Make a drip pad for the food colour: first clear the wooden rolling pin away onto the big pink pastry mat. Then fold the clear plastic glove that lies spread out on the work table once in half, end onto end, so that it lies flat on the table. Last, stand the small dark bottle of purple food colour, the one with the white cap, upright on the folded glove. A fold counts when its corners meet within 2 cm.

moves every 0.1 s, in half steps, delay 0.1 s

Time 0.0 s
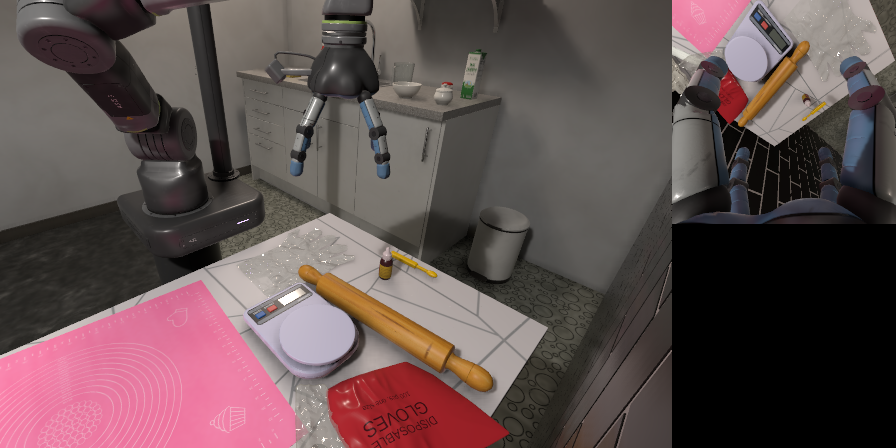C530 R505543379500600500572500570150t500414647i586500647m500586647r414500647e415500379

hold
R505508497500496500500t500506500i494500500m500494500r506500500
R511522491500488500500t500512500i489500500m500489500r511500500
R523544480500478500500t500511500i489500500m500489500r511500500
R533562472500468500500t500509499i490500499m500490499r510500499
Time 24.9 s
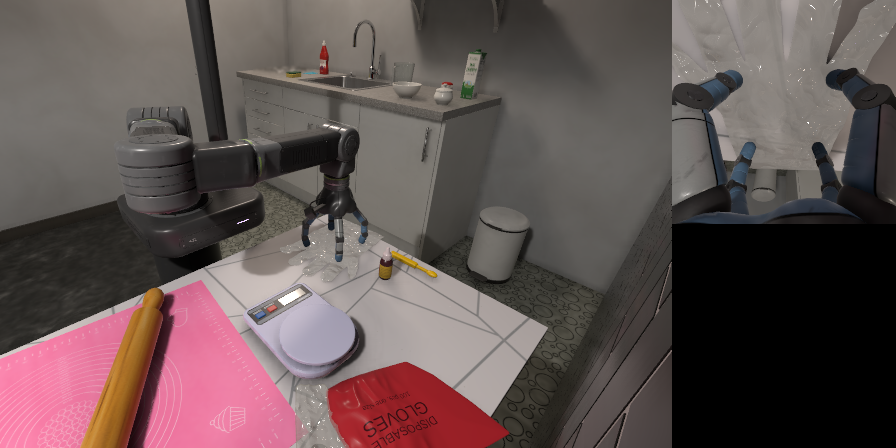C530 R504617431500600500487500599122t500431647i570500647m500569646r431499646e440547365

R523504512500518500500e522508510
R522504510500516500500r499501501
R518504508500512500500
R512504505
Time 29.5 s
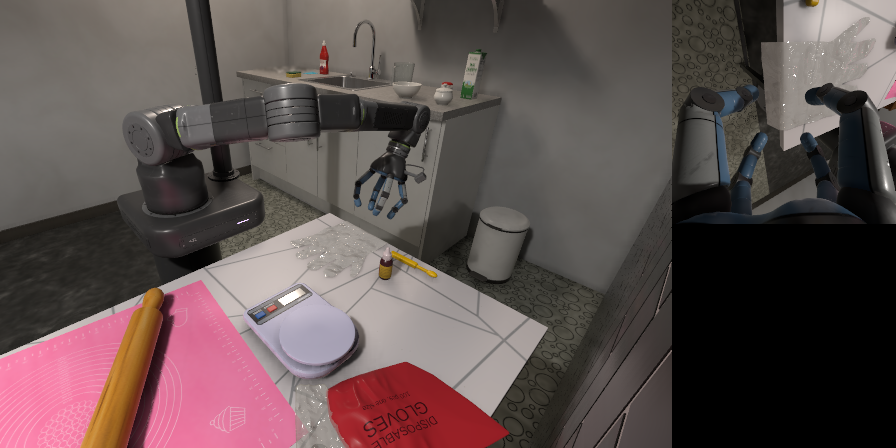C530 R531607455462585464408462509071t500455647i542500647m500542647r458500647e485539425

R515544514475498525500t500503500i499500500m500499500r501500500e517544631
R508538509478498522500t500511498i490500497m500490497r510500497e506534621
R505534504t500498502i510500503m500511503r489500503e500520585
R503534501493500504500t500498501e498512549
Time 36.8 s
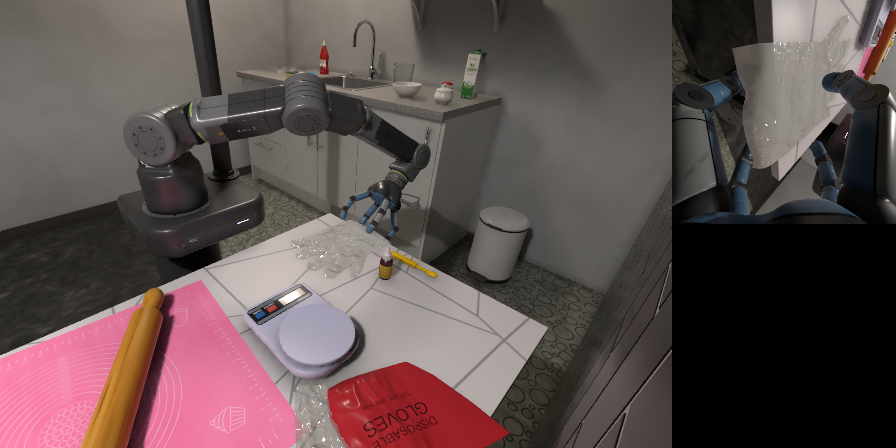C530 R523618447446565447418446519115t500434647i565500647m500566647r434500647e486537439

R507482508494500506500e500508532
R506484506494500506500e500506528
R505484504496500505500e499504523
R504488502498500504500
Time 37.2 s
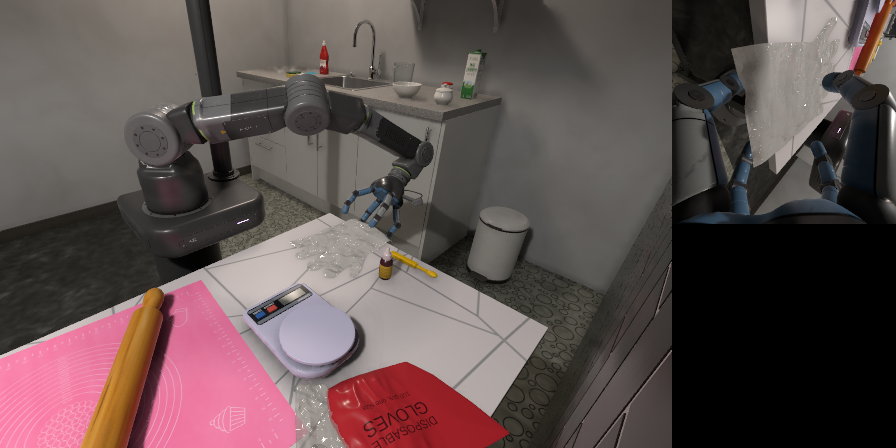C530 R524615448443561445420444521115t500434647i565500647m500566647r434500647e486538444

R502490499
R500494500
hold
hold
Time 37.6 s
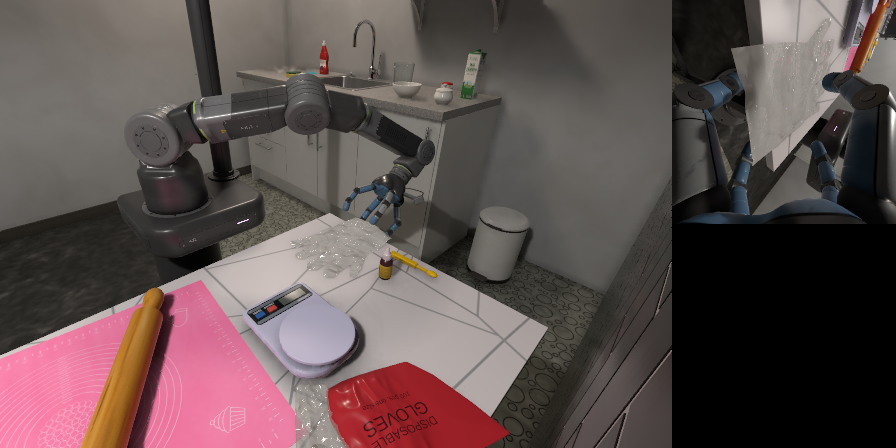C530 R525613448443560445420444521115t500434647i565500647m500566647r434500647e486538446

hold
Rt500502500i498500500m500498500r502500500
R500502500
R500502500502500499500
R500504500i498500500
R500502500502500496500t500501500r501500500
Rm500499500
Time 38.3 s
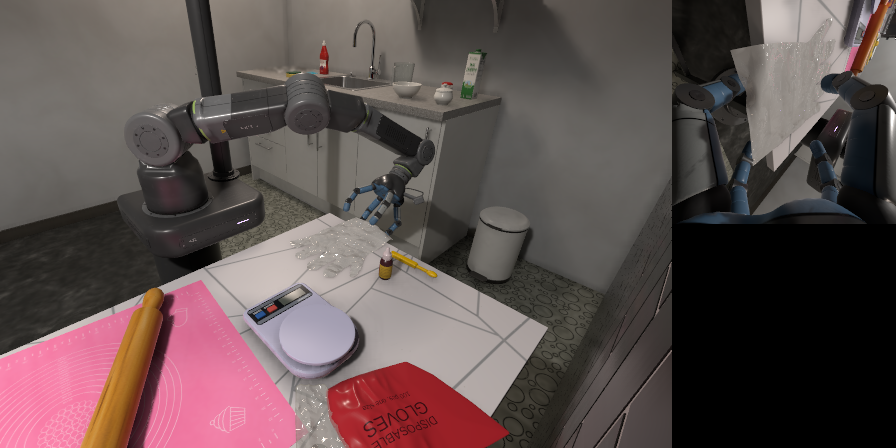C530 R525614448443561445420444520112t500436647i563500646m500564647r436500647e486538445

R500502500t500501500r501500500
R501502502502500499500t500501500i499500500r501500500
R501502502503500498500m500499500
R501502502t500501500r502500500
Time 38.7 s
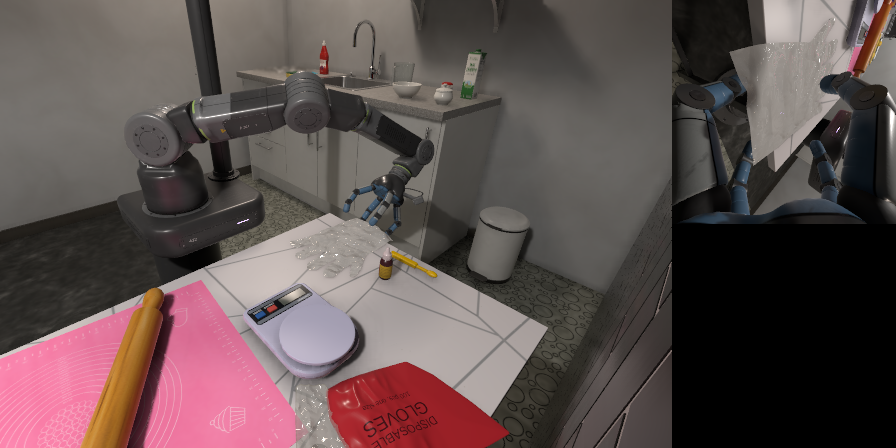C530 R525614449444562446419445520110t500437647i563500646m500564647r437500647e486537445

R500502500i499500500m500498500
R500502500501500497500t500501500
R500502500t500501500i498500500
R500502500502500496500r501500500
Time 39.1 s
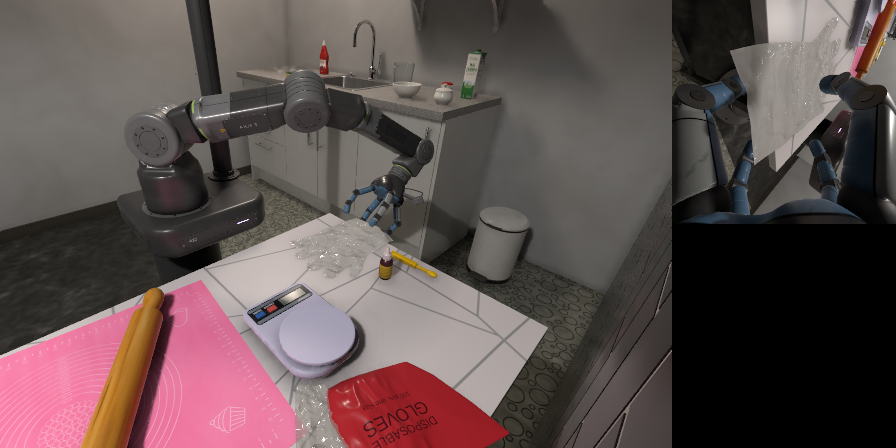C530 R525614449445564446418446519108t500438647i562500646m500562647r438500647e486537444

R503504501t500501500m500499500
Rt500501500r501500500
R501502502502500499500i499500500r501500500
R501502502t500501500m500499500
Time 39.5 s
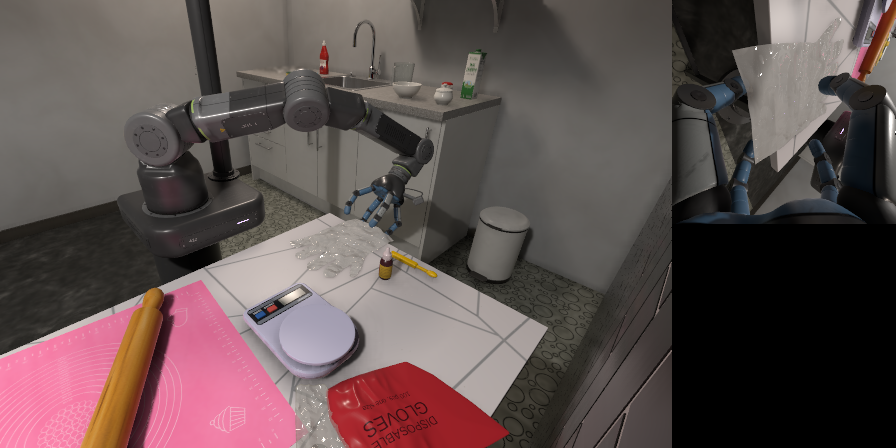C530 R525615449445565447418446519107t500439647i561500646m500561647r439500647e486536444

R501502502503500498500t500501500r501500500
R504504502i499500500m500498500
Rt500501500r501500500
R502502503501500497500i499500500
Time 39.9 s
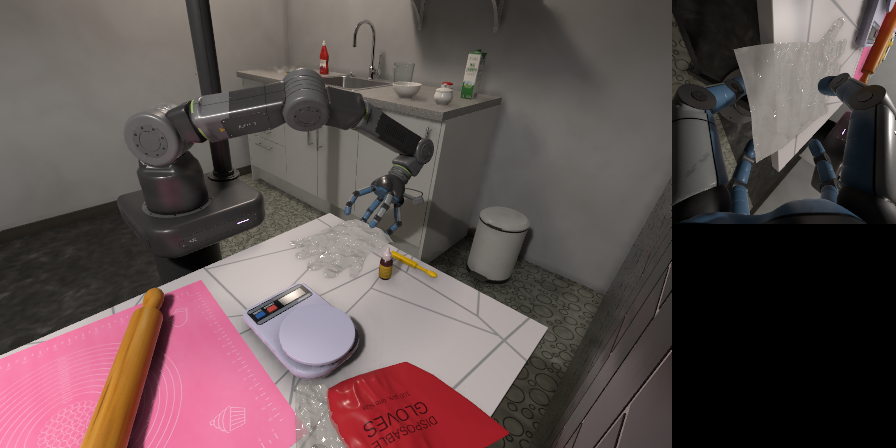C530 R526615449446566448417447518105t500440647i560500646m500560647r439500647e485536443

Rt500501500i499500500r502500500
hold
Rt500501500i499500500m500499500
Ri498500500
Rt500501500
Rt500502500i497500500m500497500r503500500
R499498498t500504500i495500500m500495500r505500500
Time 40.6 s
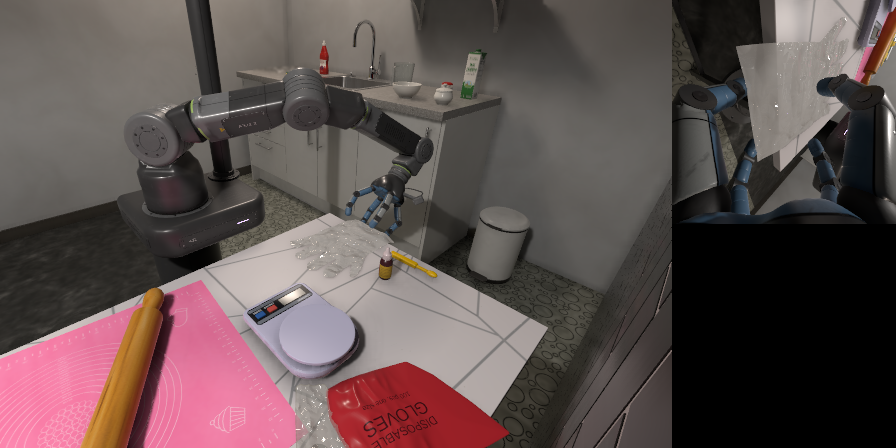C530 R526616449447567448417448518102t500441646i558500646m500559647r441500647e485535443

R498496497i495500500m500495500r505500500
R497496495t500504500i495500500m500495500r505500500
Rt500504500i495500500m500495500r505500500
R496498498t500505500i495500500m500495500r505500500
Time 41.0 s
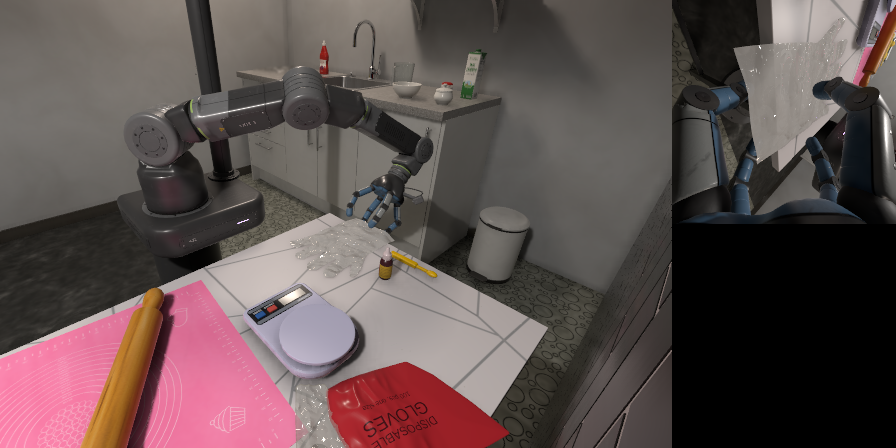C530 R525615449447567448417448518090t500447646i552500646m500553647r447500647e485534443

Rt500505500i495500500m500495500r505500500
Rt500505500i495500500m500495500r505500500
R499498498t500502500i498500500m500497500r503500500
Rt500504500i496500500m500496500r504500500
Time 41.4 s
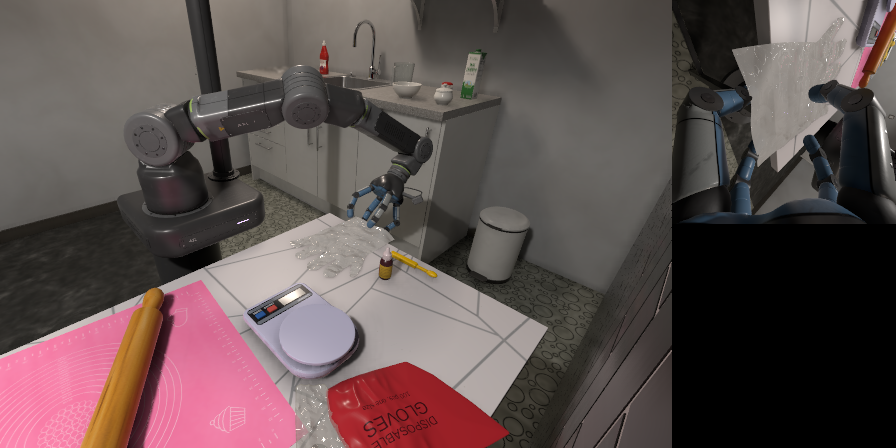C530 R525615449447567448417448518080t500452647i547500646m500548647r452500647e485534442

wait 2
Rt500504499i496500499m500496499r504500499
R500502500t500503500i497500500
R501502502t500503500i496500500m500496500r504500500
Rt500503500i496500500m500496500r504500500
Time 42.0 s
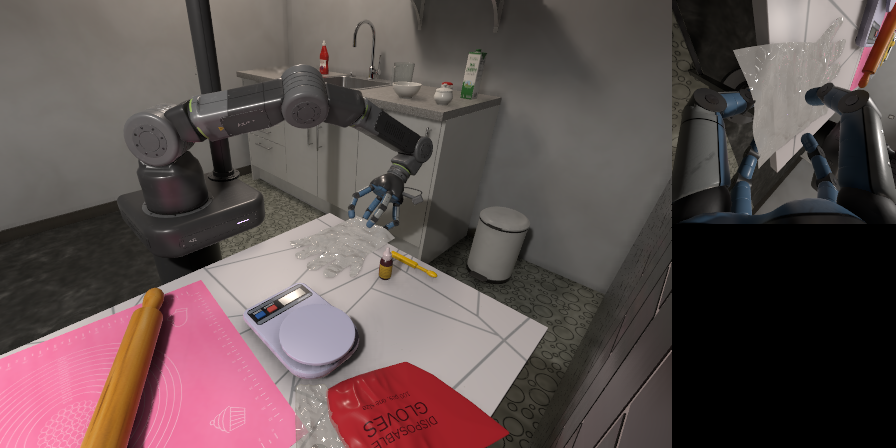C530 R525615448447567448417448518070t500457646i542500646m500543646r457500646e485534442

R504502502t500503500i496500500m500496500r504500500
Rt500504499i496500499m500496499r504500499
R504502502i496500500m500496500r504500500
R501502502t500502500
